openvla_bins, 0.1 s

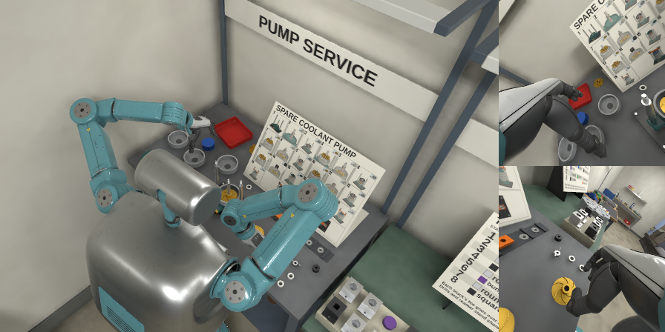R 52 302 1282, 7 57 82, 72 54 -44, 25, tips 17 19 107, 17 74 107, 6 43 74. L -174 -93 1425, -2 65 76, -63 58 -51, 96, tips 15 12 123, 24 -104 125, 6 -106 126. Base. Camera 1240, 3 -65 -76

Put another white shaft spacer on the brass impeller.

129 135 135 128 133 134 66 128 128 128 128 128 128 128 128 128 128 128 128 128 128 128 255 128 128 128 128 128 128 128 128 128 128 128 128
